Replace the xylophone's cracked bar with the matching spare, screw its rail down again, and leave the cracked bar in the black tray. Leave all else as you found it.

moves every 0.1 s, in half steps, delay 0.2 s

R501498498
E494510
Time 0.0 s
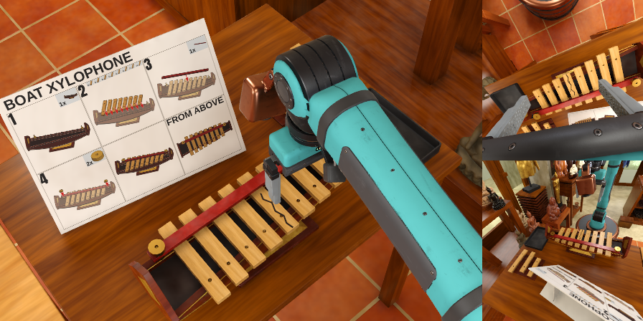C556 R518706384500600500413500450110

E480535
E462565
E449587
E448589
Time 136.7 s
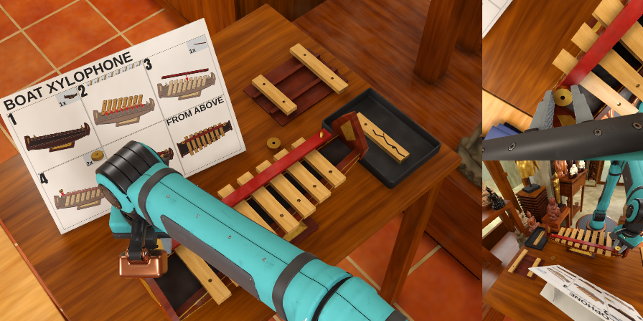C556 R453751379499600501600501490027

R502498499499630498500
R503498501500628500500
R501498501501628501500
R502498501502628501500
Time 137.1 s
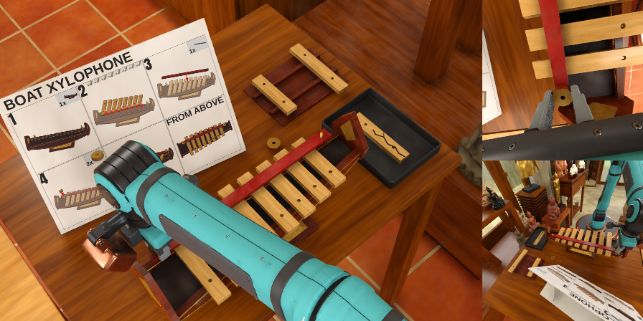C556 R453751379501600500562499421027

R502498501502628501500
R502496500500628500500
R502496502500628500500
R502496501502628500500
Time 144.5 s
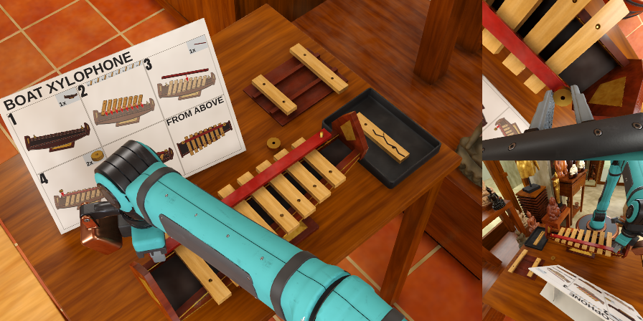C556 R454751379501600499507499400027

R501498502502628499500
R499498503502626499500
R500498503501626499500
R500498503503628500500
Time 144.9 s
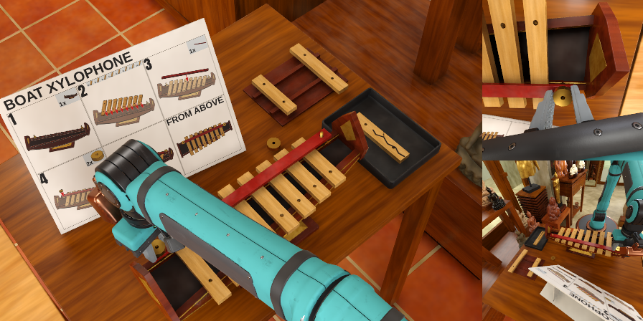C556 R453751379501600498433499426027

R501498503503628499500
R501500504502628499500
R502500504502626500500
R503500504502628500500
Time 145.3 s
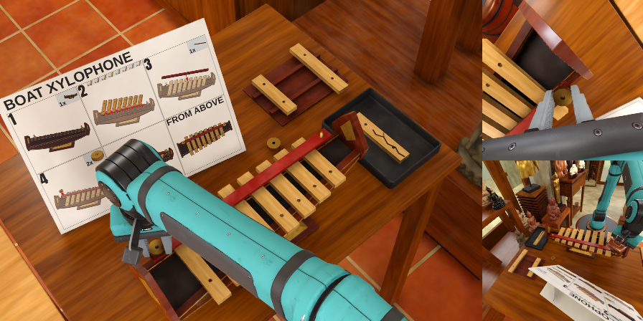C556 R453751379500600498400500497027

R501500504502628499500
R503500505502628499500
R504500504501626499500
R505500503501626498500
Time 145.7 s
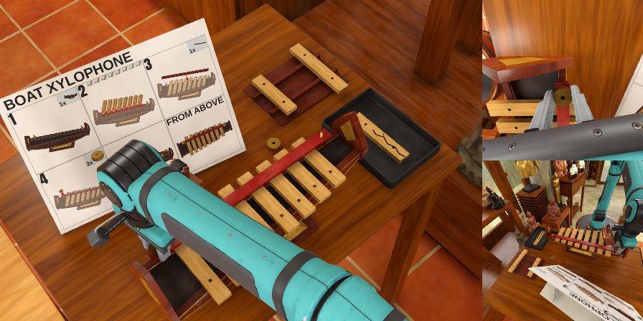C556 R453751379499600499429500570027

R506500502501628498500
R506500503500628498500
R506500502500604498500
R504500501500560498500
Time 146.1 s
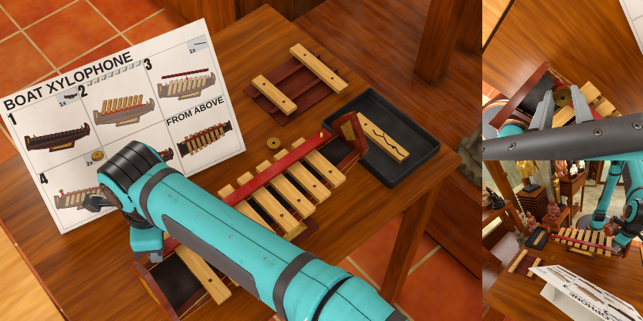C556 R453752379499600500501500600027

hold
hold
hold
R502498499500500500500
